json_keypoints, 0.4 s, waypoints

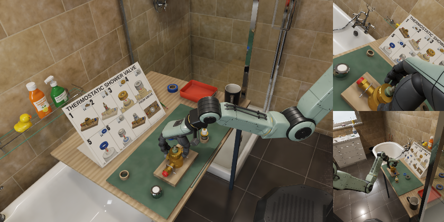R 640 291 923, 0 1 -100, 100 -2 0, 52, tips 20 20 149, 31 92 150, 8 92 150, -14 48 80. Camera 342 872 1691, 36 -67 -65, -91 -41 -9
{"arm": {"points": [640.3, 290.0, 1042.7, 604.0, 292.0, 922.7, 676.3, 290.7, 922.6], "thumb": [19.8, 20.4, 148.6], "index": [31.3, 92.0, 150.3], "middle": [8.0, 91.7, 150.0], "ring": [-13.6, 48.5, 79.9]}}

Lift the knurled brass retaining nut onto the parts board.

{"arm": {"points": [640.0, 292.1, 1041.6, 611.4, 313.9, 921.5, 669.4, 270.2, 921.7], "thumb": [19.8, 19.7, 148.6], "index": [31.3, 92.6, 150.3], "middle": [8.0, 91.7, 149.9], "ring": [-13.6, 48.5, 80.0]}}
